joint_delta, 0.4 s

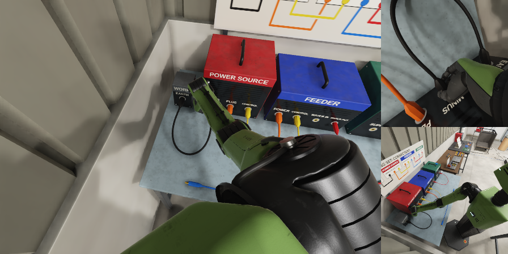R joints 28 19 54 -71 -73, 527 -434 73, -12 -78 -62, 44 51 -74, 20, tips 16 29 124, 24 65 125, 4 63 125, -10 43 56. Torso joints 909. Base. Head -33 58. Camera 107 -37 800, 44 -29 -85, -55 -84 0

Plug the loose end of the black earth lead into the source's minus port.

R541506428535485485t502537483i496481493m501484493r500500500 B500500500
